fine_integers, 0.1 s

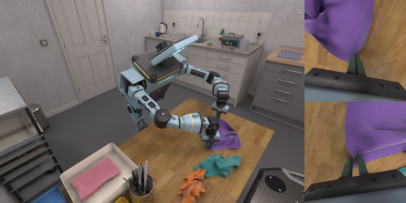R 618 -76 763, 2 2 -100, 73 68 3, 17. L 550 173 827, 0 0 -100, -99 -10 0, 2. Base. Camera 928 -875 1651, -61 58 -54, 71 71 -4
61831,-7641,76304,12522,28730,410,1662,55044,17257,82672,-23317,21013,-15,196,0,0,0

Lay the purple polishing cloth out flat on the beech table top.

62086,-7431,76198,12526,28727,401,1322,55063,17263,82662,-23331,21002,-16,146,-9,-5,0
